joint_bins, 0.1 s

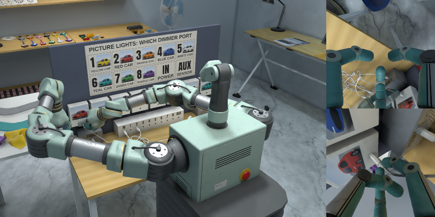R joints 97 -18 -112 55 -137 49 106, 674 260 128, 72 38 -58, -69 45 -56, 19, tips 0 28 102, 10 5 146, -12 5 146. L joints 104 56 -92 83 -127 124 44, 525 407 169, 0 0 -100, 50 87 0, 28, tips 0 22 132, 19 -11 132, -19 -11 133. Torso joints 278. Base. Camera -667 623 924, 76 -45 -47, -51 -86 0

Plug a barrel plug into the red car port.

128 128 128 128 128 128 128 56 128 128 129 130 129 128 126 129 128 128 128 128 128 128 128 128 51 128 128 128 128 128 128 128 128 128 128 128 128 128
